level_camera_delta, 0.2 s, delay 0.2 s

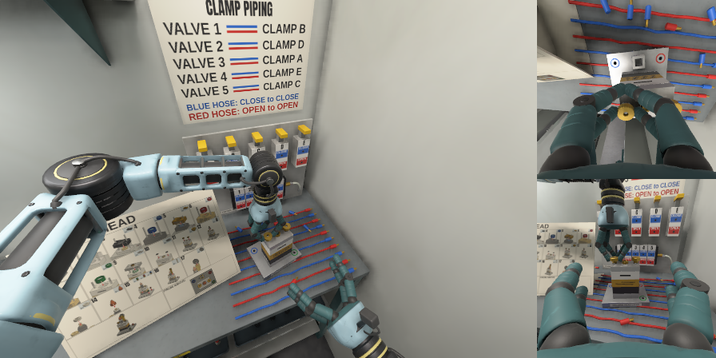R 112 458 205, -51 -7 86, 86 0 51, 112, tips 19 -66 131, 19 66 131, -19 66 131, -19 -66 131. L -9 466 341, -1 100 0, 90 1 43, 0, tips 19 3 130, 19 -7 131, -19 -19 131, -19 17 130. Base. Camera 1470, 0 62 78, 100 0 0

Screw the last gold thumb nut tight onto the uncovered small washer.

R500500500t500500500i500500500m500500500r500500500 L507500502500547499500t500486492i500522487m500522490r500480491 B500500500
